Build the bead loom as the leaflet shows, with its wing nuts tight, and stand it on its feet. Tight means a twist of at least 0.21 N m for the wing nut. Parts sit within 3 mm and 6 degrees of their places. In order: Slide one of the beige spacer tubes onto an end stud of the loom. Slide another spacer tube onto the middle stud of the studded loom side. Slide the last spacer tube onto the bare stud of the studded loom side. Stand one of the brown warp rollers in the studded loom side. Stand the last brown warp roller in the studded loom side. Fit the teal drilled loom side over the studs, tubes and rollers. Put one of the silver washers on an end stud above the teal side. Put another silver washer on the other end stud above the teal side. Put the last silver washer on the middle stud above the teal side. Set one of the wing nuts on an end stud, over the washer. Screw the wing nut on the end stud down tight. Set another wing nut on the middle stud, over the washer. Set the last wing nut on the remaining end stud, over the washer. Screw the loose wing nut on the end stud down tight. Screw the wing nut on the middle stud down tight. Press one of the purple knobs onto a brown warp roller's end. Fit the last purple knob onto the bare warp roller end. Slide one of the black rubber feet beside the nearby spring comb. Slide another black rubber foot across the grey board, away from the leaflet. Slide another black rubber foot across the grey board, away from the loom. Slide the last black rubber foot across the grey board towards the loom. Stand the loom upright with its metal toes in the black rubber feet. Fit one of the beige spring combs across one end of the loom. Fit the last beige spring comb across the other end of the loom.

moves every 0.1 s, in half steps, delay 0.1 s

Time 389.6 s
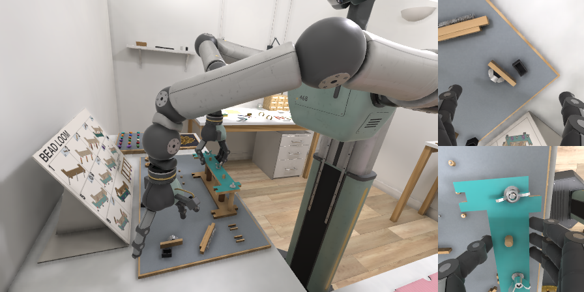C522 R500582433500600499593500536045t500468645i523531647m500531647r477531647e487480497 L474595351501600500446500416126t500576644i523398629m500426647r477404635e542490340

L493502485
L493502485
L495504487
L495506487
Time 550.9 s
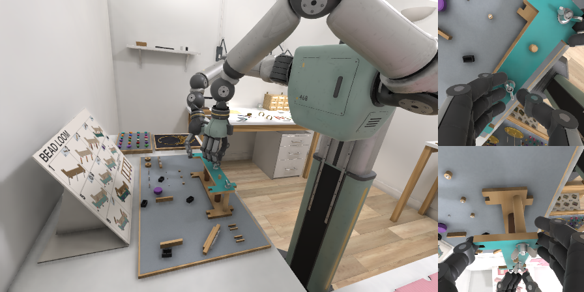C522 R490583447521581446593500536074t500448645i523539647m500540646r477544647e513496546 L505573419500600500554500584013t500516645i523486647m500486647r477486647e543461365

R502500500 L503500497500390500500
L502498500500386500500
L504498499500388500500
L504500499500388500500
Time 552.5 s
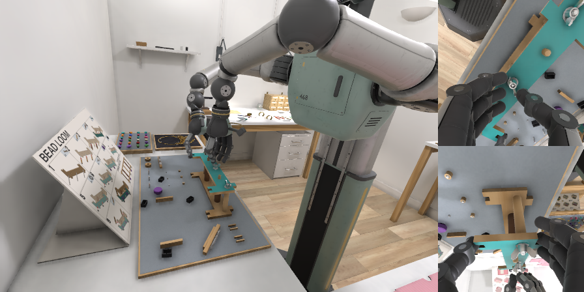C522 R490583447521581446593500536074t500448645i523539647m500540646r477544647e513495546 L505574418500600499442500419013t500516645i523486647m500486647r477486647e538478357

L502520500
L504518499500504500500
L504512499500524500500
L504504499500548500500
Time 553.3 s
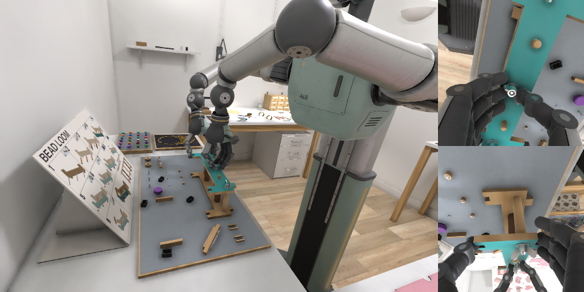C522 R490583447521581446593500536074t500448645i523539647m500540646r477544647e513495546 L505579418500600499409500458013t500516645i523486647m500486647r477486647e538477359

L502498500500608500500e508466519
L504498501500608500500e506468519
L504498501500608500500e506468519
L502498500500608500500e509468521
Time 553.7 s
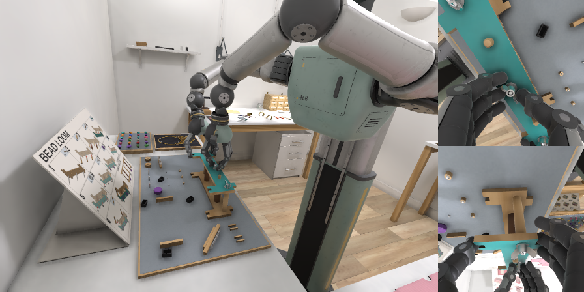C522 R490583447521581446593500536074t500448645i523539647m500540646r477544647e513496546 L505579418500600499407500537013t500516645i523486647m500486647r477486647e540470362

L502498498500608500500e509470523
L502498500500608500500e509476521
L500498500500606500500e502490510
L500500500500608500500e498504498
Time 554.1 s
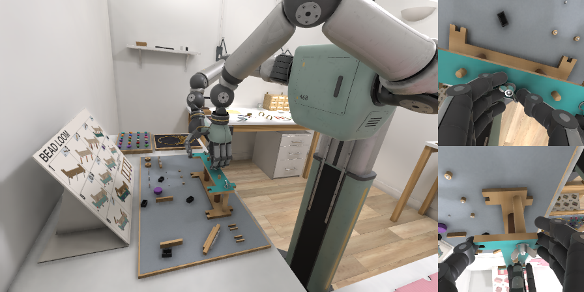C522 R490583447521581446593500536074t500448645i523539647m500540646r477544647e513496546 L505579418500600500472500596014t500516645i523486647m500484647r477486647e542463367

L500500498502608500500e500502500
L502500500502608500500e500504500
L502498502500608502500e501500504
L502498502500604502500e503488514
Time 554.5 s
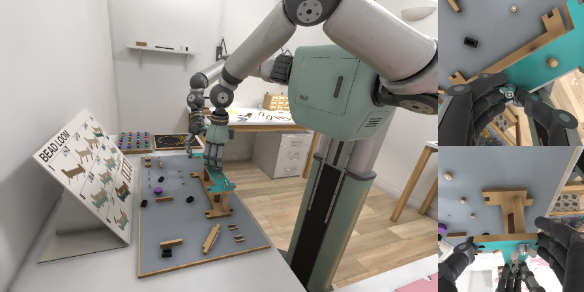C522 R490583447521581446593500536074t500448645i523539647m500540646r477544647e513496546 L505579418500600500541500591014t500516645i523486647m500485647r477486647e542463367

L502500500500588500500
L502498500500562500500
L502498500500534500500
hold
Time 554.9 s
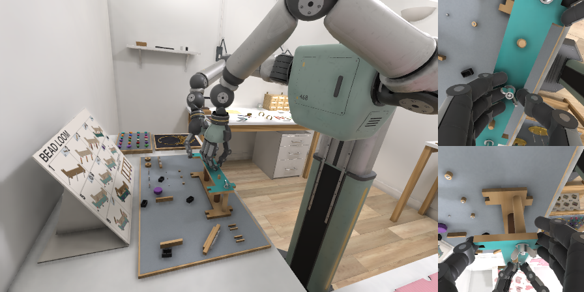C522 R490583447521581446593500536074t500448645i523539647m500540646r477543647e513496546 L505579418500600500587500548014t500516645i523486647m500485647r477486647e543460369

hold
hold
hold
L502496502500486500500
L504494501500472500500
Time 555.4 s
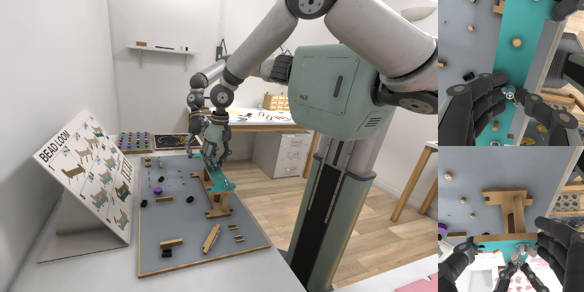C522 R490583447521581446593500536074t500448645i523539647m500540646r477544647e513496546 L505579418500600500590500544013t500516645i523486647m500485647r477486647e543459370

L504486499500468500500
L504480499500464500500
L504478499500452502500
L504480499500438502500
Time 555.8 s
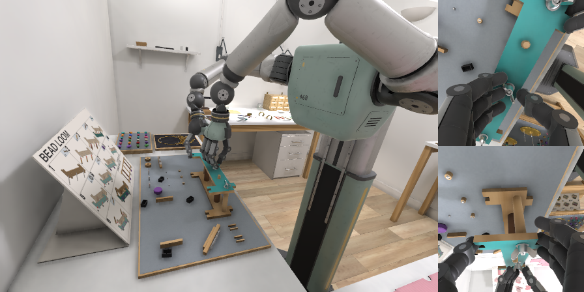C522 R490583447521581446593500536074t500448645i523539647m500540646r477544647e513496546 L505576419500600500574500567013t500516645i523486647m500485647r477486647e543460367

L502486500502416500500
L502494498502398500500
L502498498500390500500
L502498498500388500500
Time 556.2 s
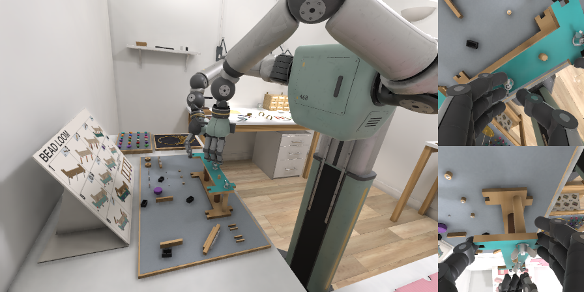C522 R490583447521581446593500536074t500448645i523539647m500540646r477544647e513496546 L505573418499600501517499598013t500516645i523486647m500486647r477486647e541465362

L502500500500388500500
L502500500500388500500
L502500500500386500500
L502498500500386500500
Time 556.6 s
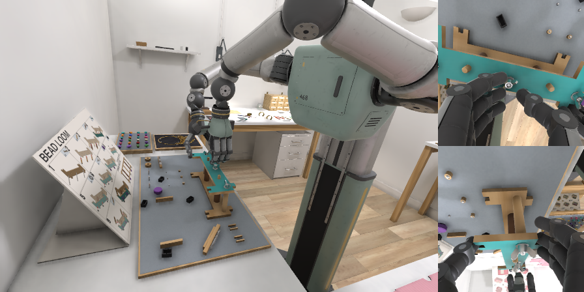C522 R490583447521581446593500536074t500448645i523539647m500540646r477544647e513496546 L505573418499600500438499578013t500516645i523486647m500486647r477486647e539472358

L504498499500388498500e497510503
L502498500500388500500e499502506
L502498502500388500500e499498506
L504500499500386500500e498506502
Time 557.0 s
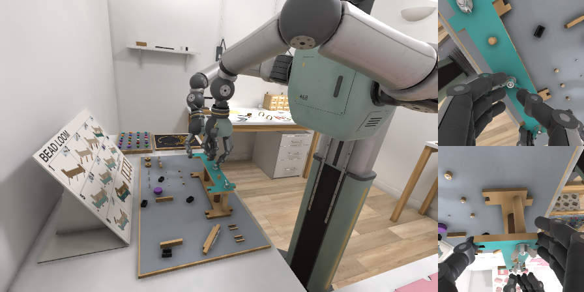C522 R490583447521581446593500536074t500448645i523539647m500540646r477544647e513496546 L504573418499600500401500516013t500516645i523486647m500486647r477486647e539474358

L502498498500388500500e499500504
L504500499500392500500e498504502
L504500499500414500500e496518499
L504506501500438500500e493532495
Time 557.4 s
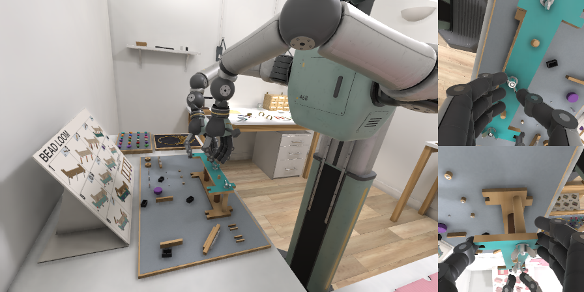C522 R490583447521581446593500536074t500448645i523539647m500540646r477544647e513496546 L505573418500600499422500438013t500516645i523486647m500486647r477486647e539474358

L502512500500466500500
L502518500
L504520499
L504518499500504500500
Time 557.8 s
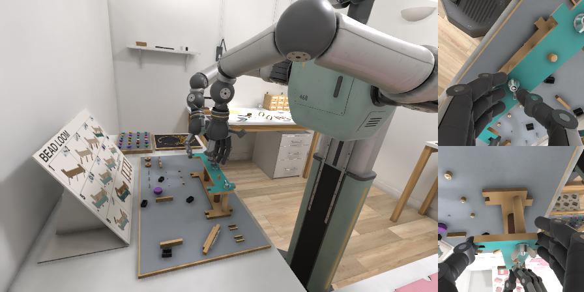C522 R490583447521581446593500536074t500448645i523539647m500540646r477544647e513496546 L505576418500600499444500417013t500516645i523486647m500486647r477486647e538479357

L502510498500524500500
L504504499500548500500
L504502499500576500500
L504500501500598500500
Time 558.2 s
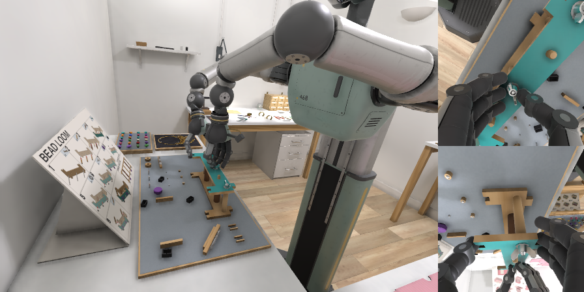C522 R490583447521581446593500536074t500448645i523539647m500540646r477544647e513496546 L505579418500600499425500434013t500517645i523486647m500486647r477486647e538479358

L504498499500606500500
L504498499502608500500e505466515
L502498500502608500500e508464517
L502498500500608502500
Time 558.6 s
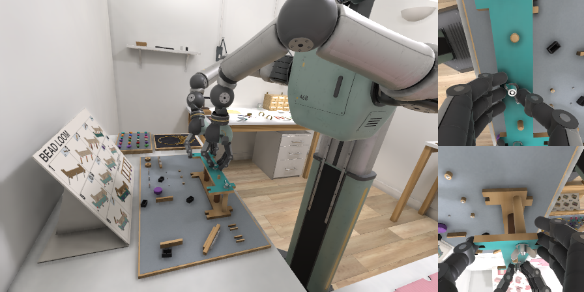C522 R490583447521581446593500536074t500448645i523539647m500540646r477544647e513496546 L505579418500600499400500497013t500516645i523486647m500486647r477486647e539474360

L504498501500606502500
L504496499500608500500
L502498500500608500500
L502498500500608500500
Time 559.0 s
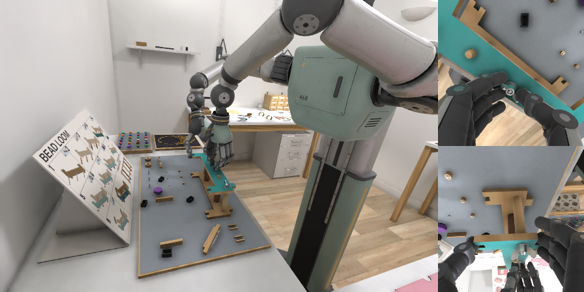C522 R490583447521581446593500536074t500448645i523539647m500540646r477544647e513496546 L505579418499600500437500578013t500516645i523486647m500485647r477486647e541465365

L502498500500608500500e503486516
L502500498500608500500e499498504
L500500498500608502500e499498504
L500500500500608502500e501500504
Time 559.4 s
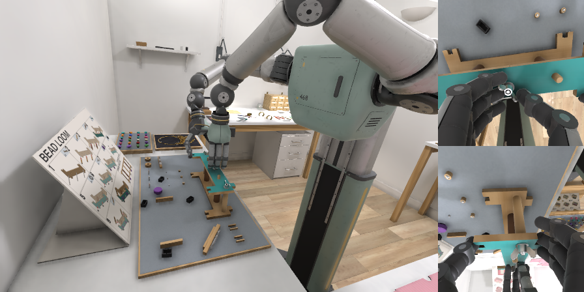C522 R490583447521581446593500536074t500448645i523539647m500540646r477543647e513495546 L505579418500600500512500599015t500516645i523486647m500484647r477486647e542462367

L500500502500608500500e498504502
L500500502500604500500e502496510
L500500502500586500500
L504500499500564500500
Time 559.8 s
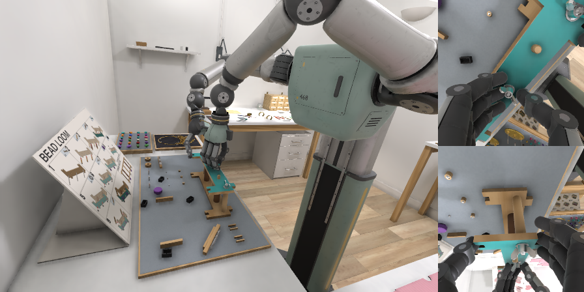C522 R490583447521581446593500536074t500448645i523539647m500540646r477544647e513496546 L505579418500600500578500562014t500516645i523486647m500485647r477486647e542461369

L504498499502534500500
L502498500
L502498500
hold
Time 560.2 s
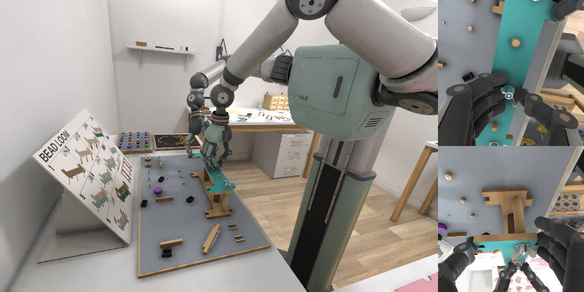C522 R490583447521581446593500536074t500448645i523539647m500540646r477543647e513496546 L505579418500600501590500544014t500516645i523486647m500485647r477486647e543460369

hold
L502498500500492500500
L502496500500478500500
L502490500500470500500
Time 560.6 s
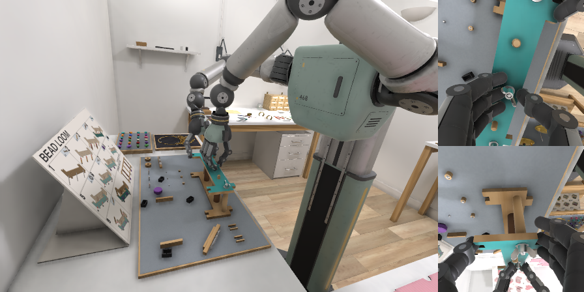C522 R490583447521581446593500536074t500448645i523539647m500540646r477543647e513496546 L505579418500600501588499548014t500516645i523486647m500485647r477486647e543460369

L502482500500466500500
L503476497500458500500
L503476497500444500500
L503482497500424500500
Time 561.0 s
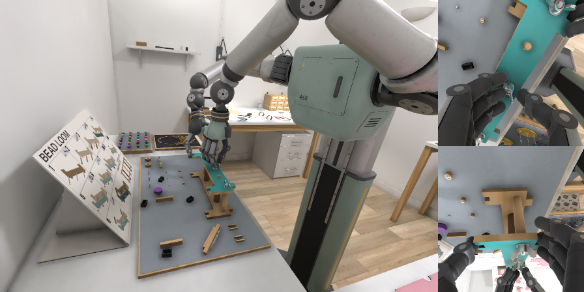C522 R490583447521581446593500536074t500448645i523539647m500540646r477544647e513496546 L505575418500600501570499572013t500516645i523486647m500486647r477486647e543460366

L503492497500404500500
L504498499500392500500
L502500500500388500500
L502500502500388500500
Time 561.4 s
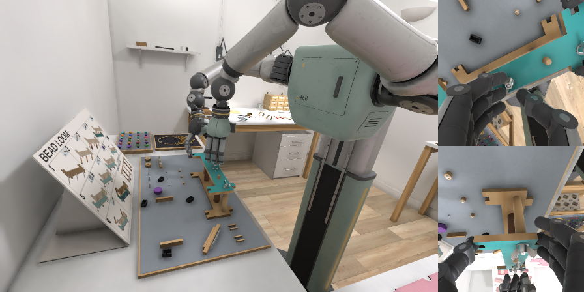C522 R490583447521581446593500536074t500448645i523539647m500540646r477544647e513496546 L505573418499600501504499600013t500516645i523486647m500486647r477486647e541466361

L504500501498388500500
L502498500500386500500
L502498500500388500500
L502500498500388500500e494520499
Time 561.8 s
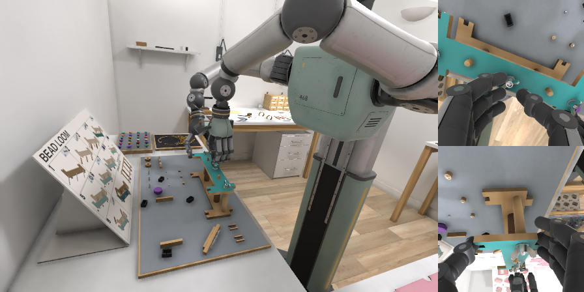C522 R490583447521581446593500536074t500448645i523539647m500540646r477544647e513496546 L505573418499600500428499570013t500516645i523486647m500486647r477486647e539474358

L504500499500388500500e497504505
L502498500500390500500e499496506
L504498501500388500500e499502506
L502498500500388500500e499500504
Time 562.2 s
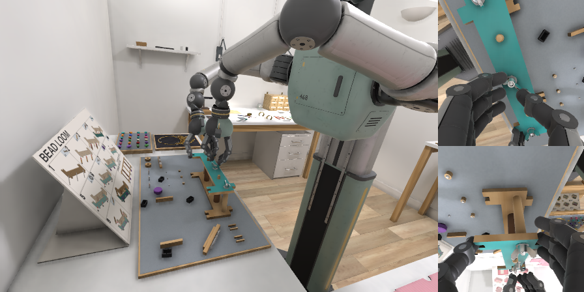C522 R490583447521581446593500536074t500448645i523539647m500540646r477543647e513496546 L505573418500600500400500493013t500516645i523486647m500486647r477486647e539474358

L502500500500388500500e498504502
L502502500500404500500
L504504499500426500500
L502508498500456500500e493530495
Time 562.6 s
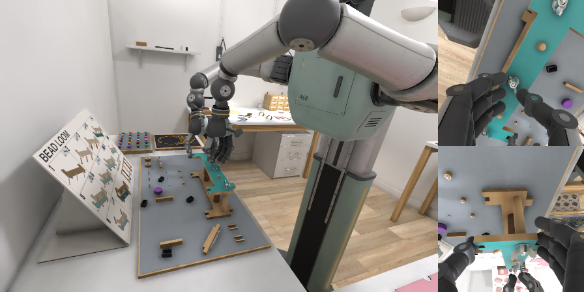C522 R490583447521581446593500536074t500448645i523539647m500540646r477543647e513496546 L505574418500600499428500430013t500516645i523486647m500486647r477486647e539475358

L503516497
L504520499
L504520499
L502512500500514500500
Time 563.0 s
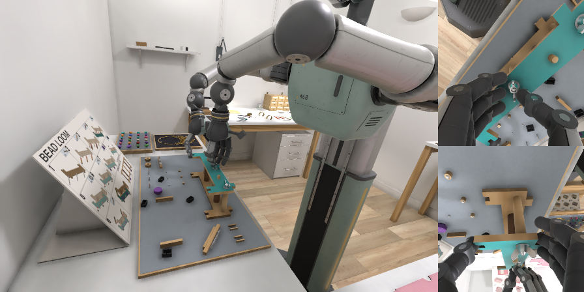C522 R490583447521581446593500536074t500448645i523539647m500540646r477544647e513495546 L505578418500600499443500418013t500516645i523486647m500486647r477486647e538481357

L504506501500536500500
L504502501500564500500
L504500501500590500500
L504500501502604500500e505470513
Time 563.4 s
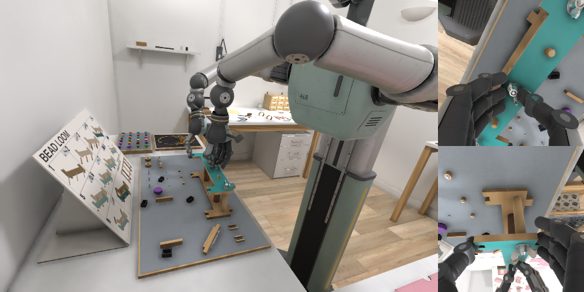C522 R490583447521581446593500536074t500448645i523539647m500540646r477544647e513495546 L505579418500600499418499442013t500517645i523486647m500486647r477486647e538478358

L504498501502608500500
L502498502500608500500
L502498502500608502500
L502498500500608500500
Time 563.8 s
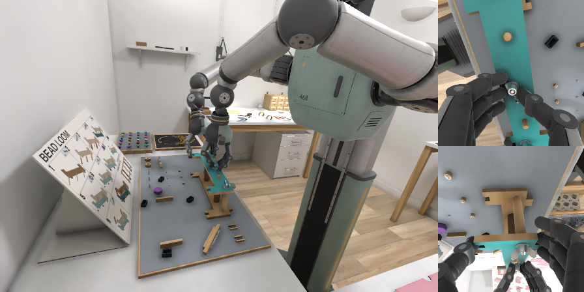C522 R490583447521581446593500536074t500448645i523539647m500540646r477544647e513496546 L505579418500600499402500519013t500516645i523486647m500486647r477486647e539471361

L502498498500610500500e509466523
L502498498500610500500e509466525
L502498500500606500500e509468523
L502498498500606500500e506480517
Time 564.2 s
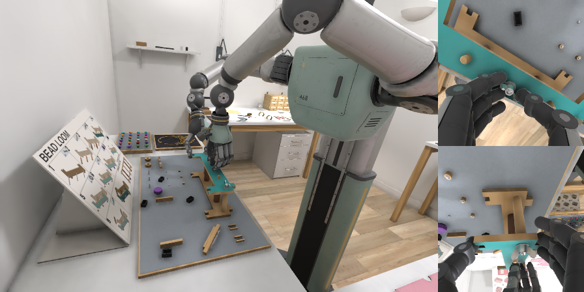C522 R490583447521581446593500536074t500448645i523539647m500540646r477544647e513496546 L505579418500600500439500579014t500516645i523485647m500485647r477486647e541466365

L502498498500608500500e501494506
L502500500500610502500e498504500
L500500500502608502500e500500502
L500500500500608500500e498506500
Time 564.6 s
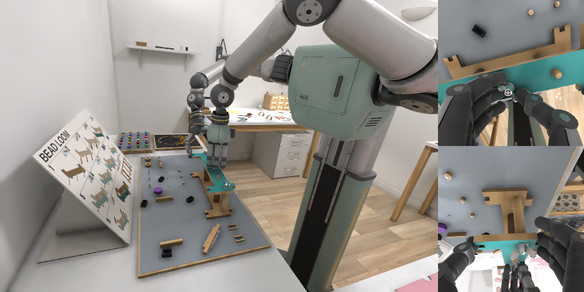C522 R490583447521581446593500536074t500448645i523539647m500540646r477543647e513495546 L505579418499600500514500599015t500516645i523486647m500484647r477486647e542463367

L500500502500608500500e499500506
L502500502500594500500
L502500502500574500500
L504500501500544500500
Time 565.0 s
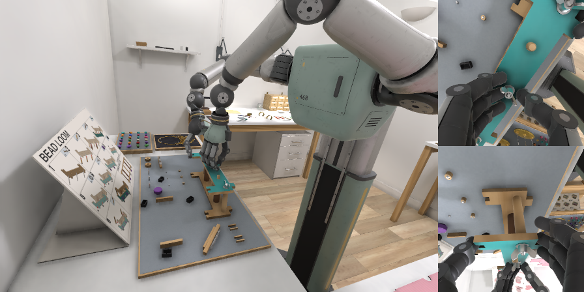C522 R490583447521581446593500536074t500448645i523539647m500540646r477544647e513496546 L505579418500600500579500561014t500516645i523486647m500485647r477486647e542461368

L504498501500518500500
hold
L502500500
hold
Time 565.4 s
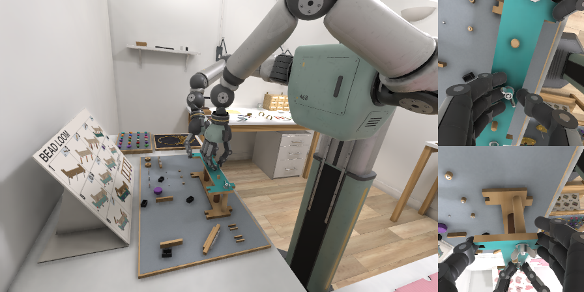C522 R490583447521581446593500536074t500448645i523539647m500540646r477543647e513496546 L505579418500600500590500544014t500516645i523486647m500484647r477486647e543460370

hold
L504496499502486500500
L504494499502472500500
L503486497500466500500
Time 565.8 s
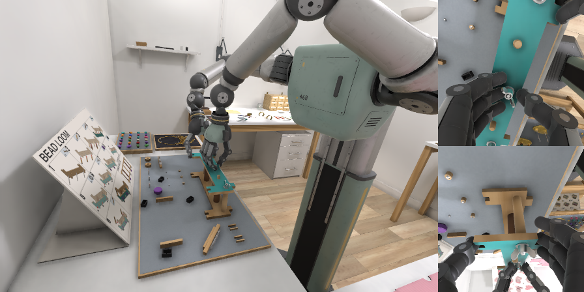C522 R490583447521581446593500536074t500448645i523539647m500540646r477543647e513496546 L505579418500600501587500550014t500516645i523486647m500485647r477486647e543460369

L502478500500464500500
L502476500500454500500
L504478499500438500500
L504486499500414500500
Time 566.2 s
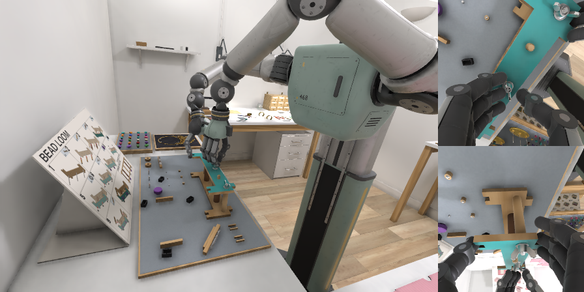C522 R490583447521581446593500536074t500448645i523539647m500540646r477543647e513496546 L505574419500600501561499579013t500516645i523486647m500486647r477486647e543461365

L502496500500396500500
L502500500500390500500
L502500498500390500500
L503500497498388500500
